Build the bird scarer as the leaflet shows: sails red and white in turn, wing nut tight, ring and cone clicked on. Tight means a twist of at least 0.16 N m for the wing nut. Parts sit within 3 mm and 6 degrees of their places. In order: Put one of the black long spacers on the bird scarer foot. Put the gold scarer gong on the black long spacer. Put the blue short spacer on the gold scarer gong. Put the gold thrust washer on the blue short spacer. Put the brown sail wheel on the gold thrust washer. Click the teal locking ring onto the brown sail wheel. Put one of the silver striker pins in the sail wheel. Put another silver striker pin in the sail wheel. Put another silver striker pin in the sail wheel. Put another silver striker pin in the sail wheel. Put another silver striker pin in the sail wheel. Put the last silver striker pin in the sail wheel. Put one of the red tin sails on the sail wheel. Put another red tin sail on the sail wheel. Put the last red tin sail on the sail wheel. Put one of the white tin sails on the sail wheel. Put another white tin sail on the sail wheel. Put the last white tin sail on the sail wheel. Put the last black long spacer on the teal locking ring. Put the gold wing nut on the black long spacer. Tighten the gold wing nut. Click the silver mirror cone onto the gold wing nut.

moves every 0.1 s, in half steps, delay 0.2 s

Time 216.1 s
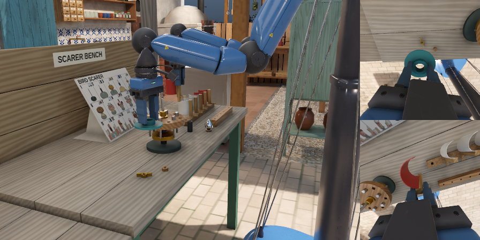C516 R495558618501600500558499582019e572517610 L474563486500600500560500580040e552518496

R471488437498528501500
R468488437500528500500
R467490438501528502500
R469490441499528503500
R471490444498526501500
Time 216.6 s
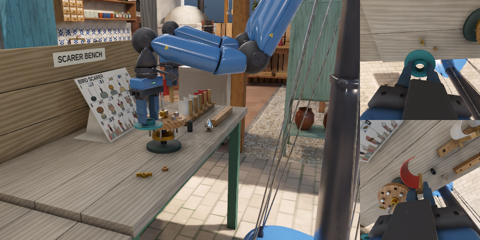C516 R487556601501600501578499563019e564512603 L474563486500600500560500580040e552518496

R473490443500524500500
R476494441500522500500
R476498437498518501500
R473502433498516501500
R477512445500512500500
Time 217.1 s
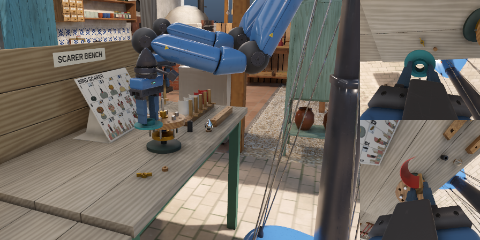C516 R479554584500600500590499543019e557506596 L474563486500600500560500580040e552518496

R484520463500508500500
R492520481
R499514496
R501510502
R501506502
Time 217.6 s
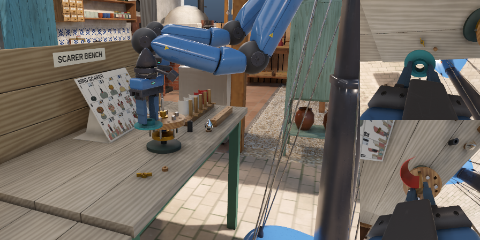C516 R475558573501600500594499535019e552502592 L473563486500600500560500580040e552518496

hold
hold
hold
R500502500
R500504500
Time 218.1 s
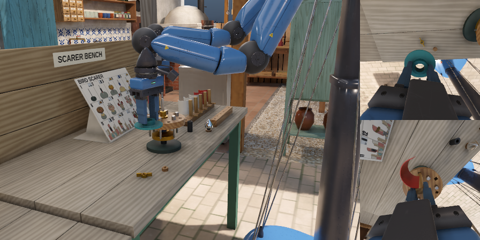C516 R475560573500600500594500535019e552502592 L474563486500600500560500580040e552518496

R501506502
R503508501
R503508501
R503512501500500500500
R500500500
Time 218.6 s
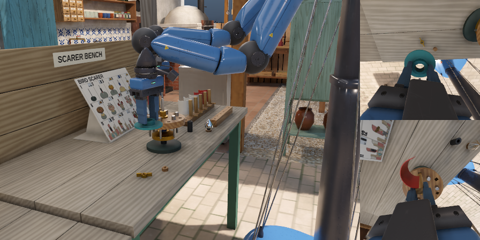C516 R475561573500600500594500535019e552502592 L474563486500600500560500580040e552518496

hold
hold
hold
hold
hold
